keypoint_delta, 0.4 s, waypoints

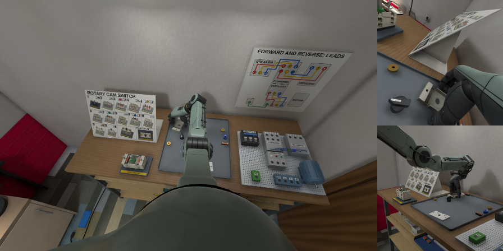R -66 819 644, 0 100 -1, -93 1 36, 76, tips 19 9 149, 27 106 150, 6 103 150, -16 106 145. Base. Camera 833, 0 79 61, 100 0 0

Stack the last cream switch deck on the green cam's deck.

R500502500491500504510500497t500504500i500493500m500494500r500494500
